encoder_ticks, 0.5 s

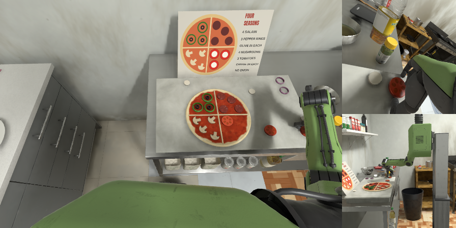R joints 14 38 73 -97 98, 419 -550 964, 0 0 -100, -35 -94 0, 37, tips 15 11 113, 15 82 114, 6 44 74, -10 40 66. Torso joints 887. Camera 114 4 1623, 47 3 -88, 7 -100 0
2209,2481,2883,948,3158,37,15,11,113,15,82,114,6,44,74,-10,40,66,887

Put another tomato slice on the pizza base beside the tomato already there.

2195,2480,2884,978,3136,32,15,14,112,15,79,113,6,43,73,-9,40,66,887
